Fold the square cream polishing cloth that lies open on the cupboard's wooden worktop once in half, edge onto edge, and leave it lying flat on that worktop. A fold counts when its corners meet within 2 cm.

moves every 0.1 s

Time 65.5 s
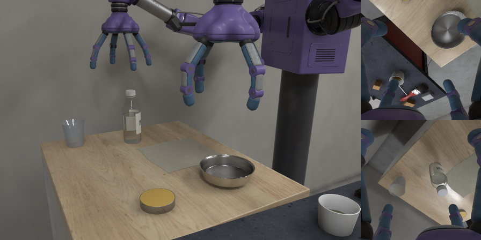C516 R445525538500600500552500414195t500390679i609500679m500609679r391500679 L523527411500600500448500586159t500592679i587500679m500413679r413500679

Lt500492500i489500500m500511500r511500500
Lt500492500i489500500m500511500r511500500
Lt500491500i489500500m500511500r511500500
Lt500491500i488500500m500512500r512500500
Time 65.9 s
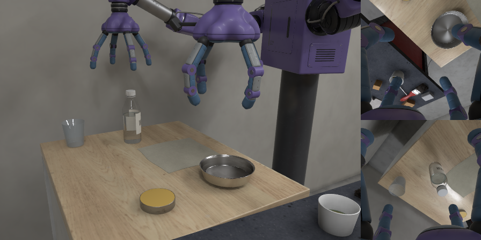C516 R445525538500600500552500414195t500390679i609500679m500609679r391500679 L523527411500600500448500586132t500580679i571500679m500429679r429500679

Lt500491500i488500500m500512500r512500500
L499501501t500491500i488500500m500512500r512500500
L498502501501500501500t500490500i488500500m500512500r512500500
L497504502502500502500t500489500i488500500m500512500r512500500
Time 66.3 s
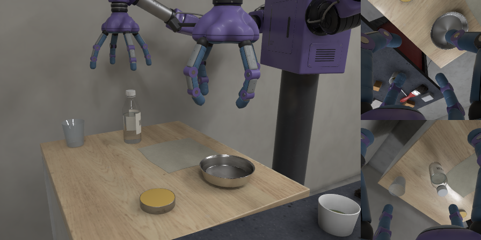C516 R445525539500600500552500414195t500390679i609500679m500609679r391500679 L523528412499600501448499586105t500568679i557500679m500443679r443500679

L497505502502500503500t500488500i487500500m500513500r513500500
L496505503502500504500t500488500i487500500m500513500r513500500
L495506504503501505500t500487500i487500500m500513500r513500500
L494507505503501505500t500487500i489500500m500511500r511500500
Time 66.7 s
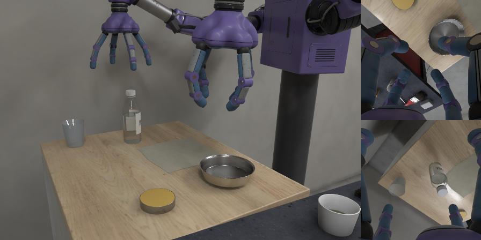C516 R445525538500600500552500414195t500390679i609500679m500609679r391500679 L521530413493600504449493586073t500551679i541500679m500459679r459500679

L492509506504500505500t500487500i494500500m500506500r506500500
L491509507504500506500t500487499i496500499m500504499r504500499
L491509508505500507500t500496499i493500498m500507498r507500498
L490509508505500508500t500491496i483500493m500517493r517500493
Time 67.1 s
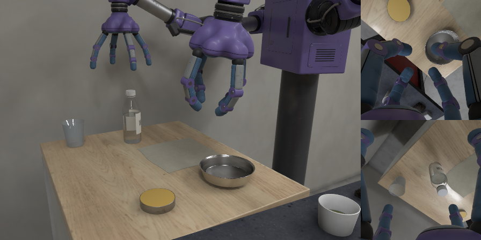C516 R445525538500600500552500414195t500390679i609500679m500609679r391500679 L517534416484598510450483585053t500539678i533500678m500467678r467500678

L488509510506500509500t500497499i496500499m500504499r504500499
L487509511506499509500t500492498i493500497m500507497r507500497
L486508512507499510500t500503501i506500502m500494502r494500502
L485507512507499511500t500502502i509500503m500491503r491500503
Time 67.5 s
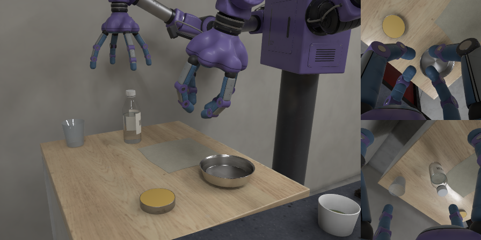C516 R445525539500600500552500414195t500390679i609500679m500609679r391500679 L510537422471594519453469582044t500535677i528500676m500472676r472500676

L484506513508498512500
L483506514508498512500i505500502m500495502r495500502
L482505515508497513500
L481503515509496513500
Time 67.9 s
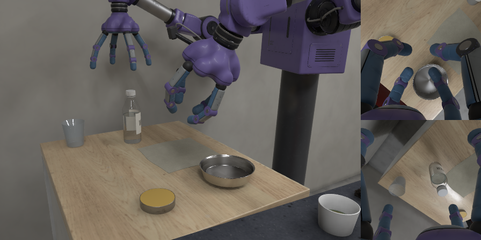C516 R445525539500600500552500414195t500390679i609500679m500609679r391500679 L502539428454585528457452576052t500536679i536500679m500465679r465500679

L480500516510496514500
L480498516510496514500
L479496516510495515500
L479494515511494515500
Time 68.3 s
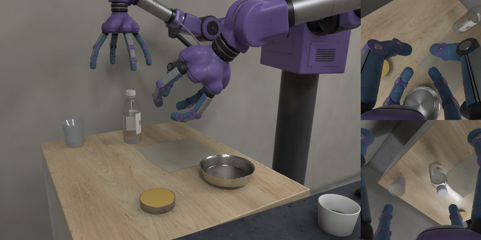C516 R445525538500600500552500414195t500390679i609500679m500609679r391500679 L493538435437569535464433565052t500536679i536500679m500464679r464500679

L479492514512493515500
L480490513512493515500
L481488512512492515500
L481486511513491516500
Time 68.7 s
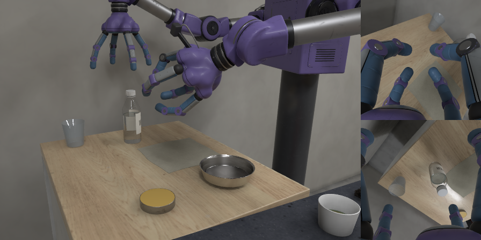C516 R445525538500600500552500414195t500390679i609500679m500609679r391500679 L484532440420547537473417548052t500536679i536500679m500464679r464500679

L482484508514490516500
L484483506514490515500
L486482504514489515500
L487481502515488515500
